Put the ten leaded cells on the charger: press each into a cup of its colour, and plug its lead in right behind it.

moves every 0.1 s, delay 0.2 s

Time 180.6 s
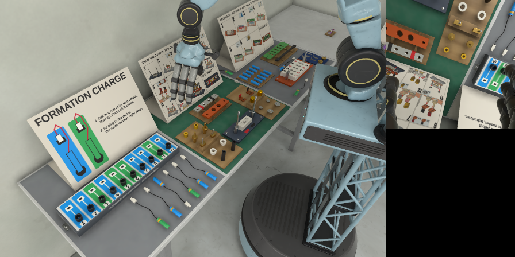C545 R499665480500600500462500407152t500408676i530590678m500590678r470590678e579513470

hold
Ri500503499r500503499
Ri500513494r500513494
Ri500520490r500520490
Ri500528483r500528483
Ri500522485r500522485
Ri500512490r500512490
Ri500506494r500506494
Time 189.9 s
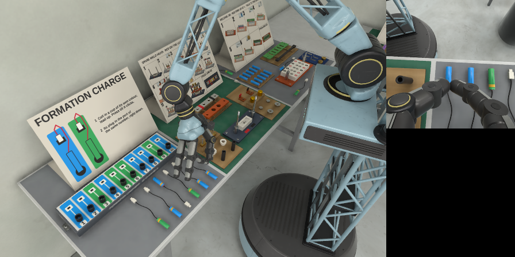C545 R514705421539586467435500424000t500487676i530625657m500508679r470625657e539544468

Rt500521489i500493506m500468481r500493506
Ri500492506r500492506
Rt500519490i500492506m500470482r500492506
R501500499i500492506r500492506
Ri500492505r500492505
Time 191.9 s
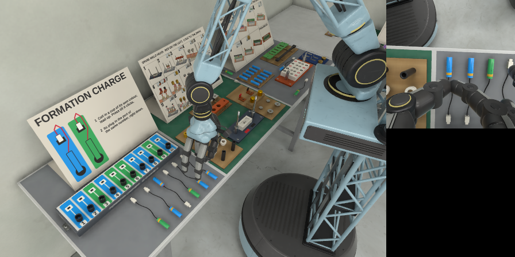C545 R516701420513598488435500424000t500489675i530595676m500506678r470595676e553529447

hold
Rt500515493i500501500m500473486r500501500
Rt500497503i500507496m500493497r500507496
Rt500468510i500517491m500530508r500517491
Rt500438506i500517490m500565506r500517490
Rt500431500i500520487m500576501r500520487
Rt500448494i500515488m500549496r500515488
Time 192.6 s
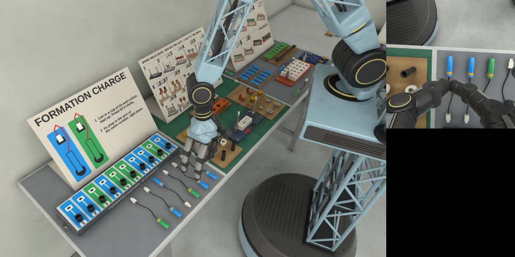C545 R516701420513598489435500424019t500476682i530606671m500518682r470606671e553528447

Rt500469492i500511491m500531492r500511491
Rt500483494
hold
Rt500497498m500500499
Rt500503499m500494500
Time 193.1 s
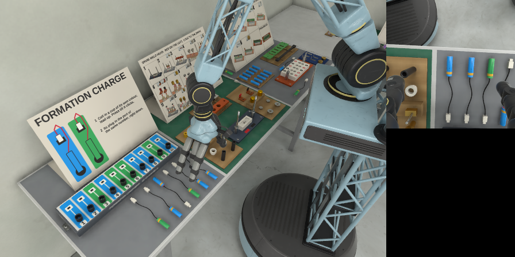C545 R516701420513598489435500424152t500412678i530624658m500588679r470624658e553528447

Rt500507499m500490500
Rt500509499m500490499
Rt500510499m500490499
Rt500509500m500490500
Rt500507500m500490500
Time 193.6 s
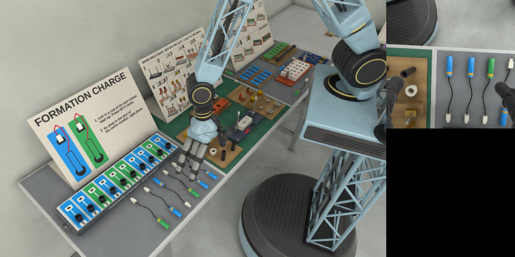C545 R516701420513598489435500424136t500419676i530624657m500578678r470624657e553528447

Rt500506500m500489500
Rt500506500m500489500
Rt500507500m500488500
Rt500508500m500488500
Rt500509500m500488500
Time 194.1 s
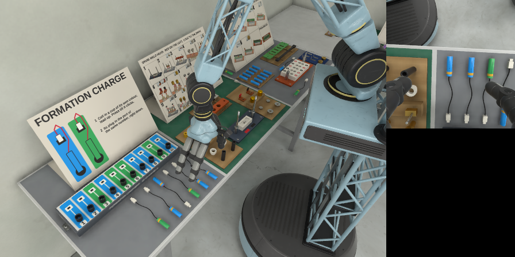C545 R516701420513598489435500424109t500429676i530624657m500562678r470624657e553528447

Rt500509499m500489497
Rt500509500m500489492
Rt500509499m500489487
Rt500509500m500489485
Rt500510500m500490490
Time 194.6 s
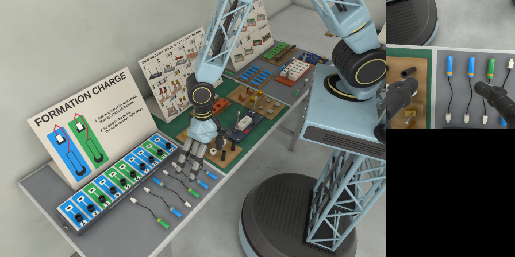C545 R516701420513598489435500424079t500440676i530624657m500543673r470624657e553528447

Rt500510496m500490495
Rt500511491m500490499
Rt500511486m500494499
Rt500511485m500496499
Rt500510490
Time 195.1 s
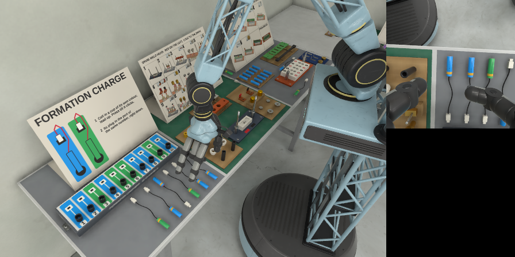C545 R516701420513598489435500424048t500456671i530624657m500527661r470624657e553528447

Rt500508495
Rt500507499m500499500
Rt500506500
Rt500501501m500499500
Rt500500499i500498502m500494498r500498502
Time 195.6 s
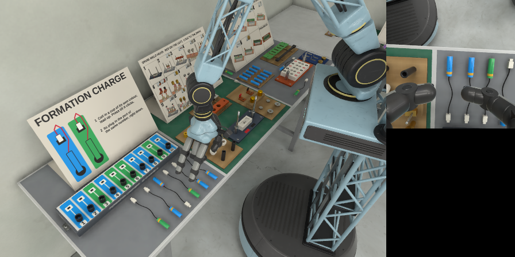C545 R516701420513598489435500424032t500469657i530624657m500524660r470624657e553528447

Rt500502500i500501500m500500501r500501500
Ri500500501m500498499r500500501
Ri500501499m500503501r500501499
hold
R500502500t500502500m500499501
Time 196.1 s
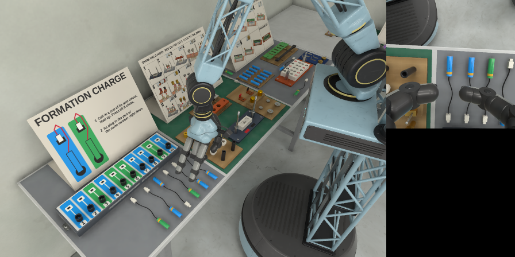C545 R516701420513598489435500424026t500472658i530624658m500522659r470624658e553528447

R501508500501500501500t500501500m500499500
R502518501502500502500t500505498i500497503m500493497r500497503
R503529500503500504500t500502500i500500499m500499500r500500499
R503537499503500504500t500502499i500499500m500497499r500499500
R502538498503500504500t500505498i500497503m500492497r500497503
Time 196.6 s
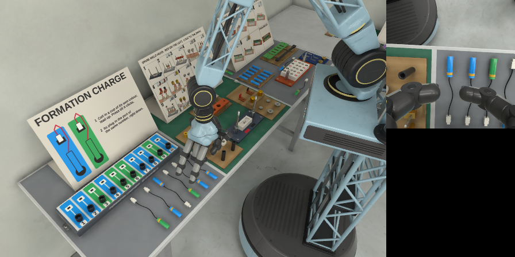C545 R516706420512599491435500424021t500475657i530624658m500520659r470624658e549533443

R501534498503500504500t500501501i500503497m500501501r500503497
R501527498502500503500
R501519499501500502500
R500512501
R500506500
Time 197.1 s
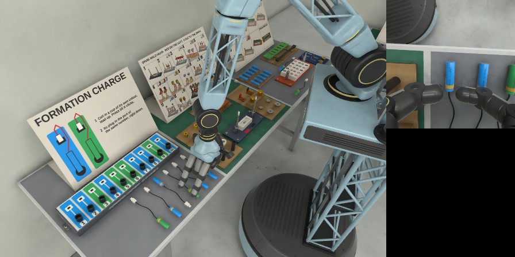C545 R517724419506600495435501424019t500477658i530623658m500519659r470623658e540544435

hold
hold
hold
hold
R500501500
R501503501
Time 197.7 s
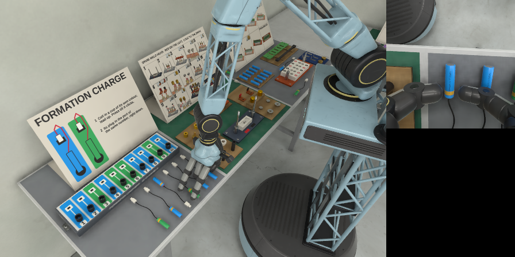C545 R517726419506600495435500424020t500477658i530624657m500520660r470624657e539545434

R501504501
R501504501
hold
R500504501m500501501
hold
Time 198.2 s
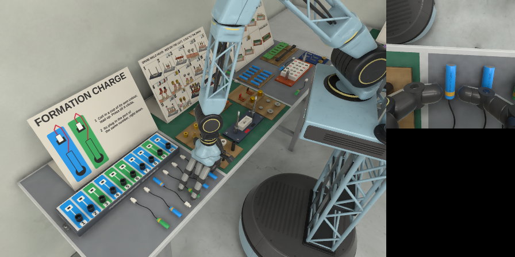C545 R517727419505600495435499424020t500477658i530624657m500520659r470624657e538545435

hold
Rt500504500m500498501
Rt500505500m500496501
Rt500505500
Rt500504500m500497501
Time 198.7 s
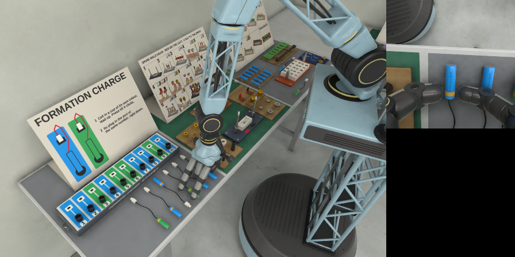C545 R517727419504600494435498424016t500479658i530624657m500518659r470624657e538546436

R500503500t500503500m500497502
Rt500503500m500497502
Rt500499499m500502501
Rt500501498i500498502m500500499r500498502
Rt500502498i500493506m500498498r500493506
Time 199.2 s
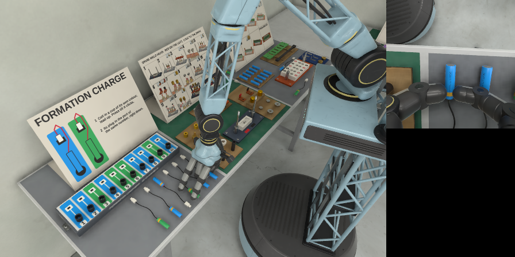C545 R517727419505600494435499424007t500482659i530624657m500513660r470624657e538546436

hold
Rt500503499i500492506r500492506
Ri500492506m500497500r500492506
Ri500492506r500492506
Ri500492505r500492506
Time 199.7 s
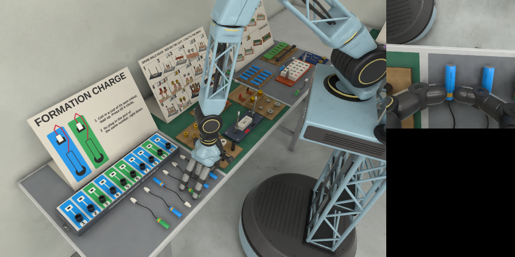C545 R517727419505600495435499424007t500483657i530615664m500513658r470618662e538546435

Ri500492505m500497499
Ri500492505r500492505
R501502501501500499500i500492505r500492505
hold
Ri500492504r500492505
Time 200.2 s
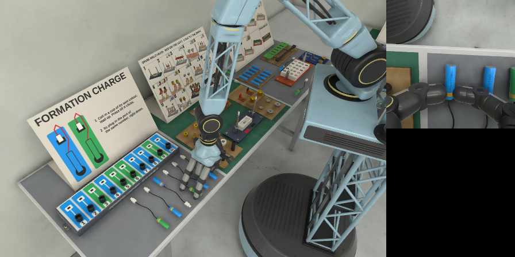C545 R517727419504600494435498424006t500483657i530609669m500513659r470614665e538546436

hold
hold
Ri500493504m500496498r500492505
R502500502
R502497502
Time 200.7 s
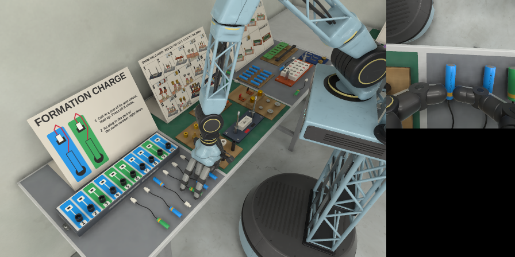C545 R517727419504600494435498424006t500483657i530606670m500513659r470613666e538546436

R502495502
R501494501r500493504
R501493500t500503499m500496499r500494504
R500492500r500494503
R500491501
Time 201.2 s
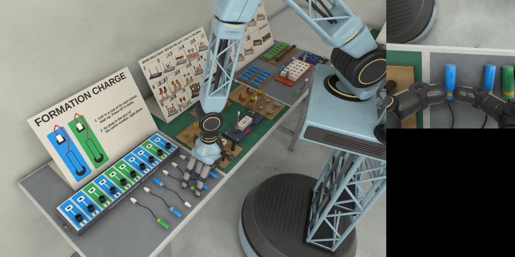C545 R517724420505600495435500424006t500483658i530600673m500513659r470604671e540543435

R500491501
R501492500
R500492500
R500492500
R500493500
